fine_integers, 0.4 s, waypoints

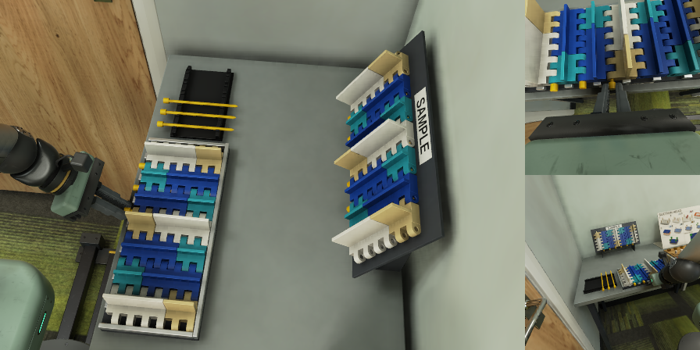R 263 313 842, 64 0 -77, 0 -100 0, 10. Base. Camera 570 -123 1695, -5 53 -84, 99 10 0
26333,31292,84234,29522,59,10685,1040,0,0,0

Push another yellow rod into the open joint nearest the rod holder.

26837,31243,84231,29487,100,10761,32,48,-4,0
